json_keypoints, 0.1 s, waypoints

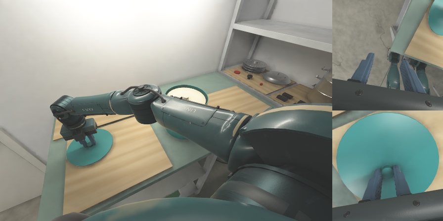R 567 32 31, 0 0 -100, -26 -97 0, 23. L 420 274 282, 0 0 -100, 0 -100 0, 50. Base. Head -35 42. Camera 98 -48 528, 61 -43 -67, -57 -82 0
{"right": {"points": [566.2, 31.6, 150.8, 572.2, 52.2, 30.8, 561.3, 11.1, 30.8]}, "left": {"points": [420.7, 274.1, 401.8, 420.4, 238.6, 281.9, 420.5, 309.1, 281.7]}, "base": [0.0, 0.0, 0.000], "head": [-0.610, 0.733]}

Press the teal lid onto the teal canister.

{"right": {"points": [567.4, 31.8, 170.8, 569.3, 41.3, 50.7, 564.2, 21.9, 50.8]}, "left": {"points": [420.2, 273.7, 402.2, 419.9, 238.2, 282.3, 420.1, 308.7, 282.1]}, "base": [-0.3, -0.2, -0.001], "head": [-0.599, 0.730]}
